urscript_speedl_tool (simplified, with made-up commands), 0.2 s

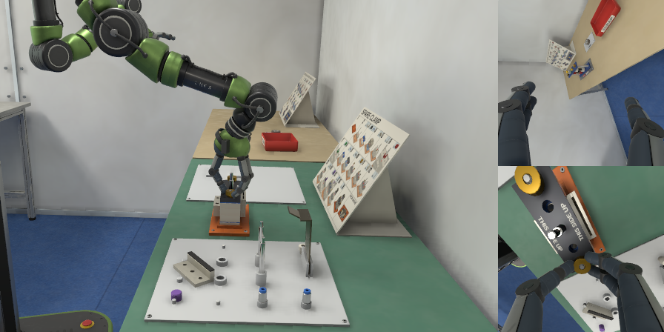R -32 374 1067, 0 100 -1, 92 0 -38, 15, tips 0 -17 145, 12 14 145, -12 16 147. L -334 93 1836, 55 50 67, -32 87 -38, 126, tips 0 75 145, 12 -74 147, -12 -74 147. Base. Camera 1282, 1 28 96, 100 -4 0

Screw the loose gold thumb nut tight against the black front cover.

right: speedl(in_tool([0.000, 0.000, 0.000, -0.01, 0.00, 0.05]), a=5)
right: rq_move(254)
right: set_thumb([0.000, 0.000, 0.000])
right: set_index([0.000, 0.000, 0.000])
right: set_middle([0.000, 0.000, 0.000])
left: speedl(in_tool([0.000, 0.000, 0.000, 0.00, 0.00, 0.00]), a=5)
left: rq_move(0)
left: set_thumb([0.000, 0.000, 0.000])
left: set_index([0.000, 0.000, 0.000])
left: set_middle([0.000, 0.000, 0.000])
set_base([0.000, 0.000, 0.00])
